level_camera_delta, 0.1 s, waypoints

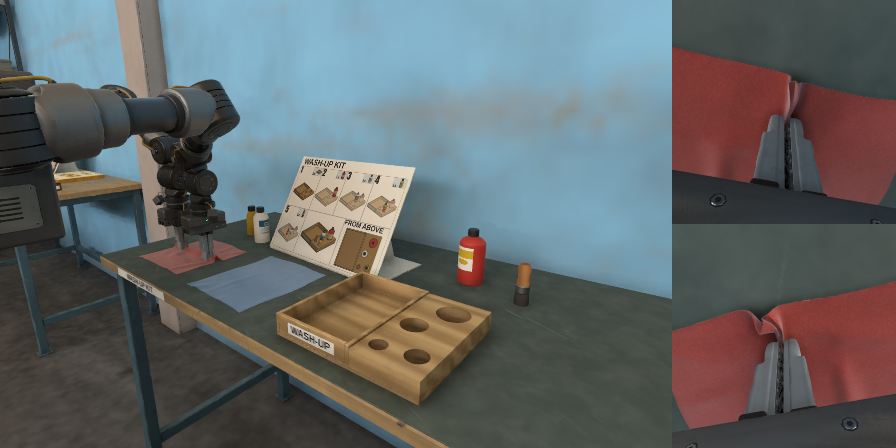R -369 386 1085, 0 100 0, -67 0 -74, 3. L -472 385 1178, 0 100 0, 67 0 74, 3. Base. Camera 401, 0 27 96, 100 2 0

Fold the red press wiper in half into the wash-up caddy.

R500477499500501500501 L500472500500499501501 B500500500
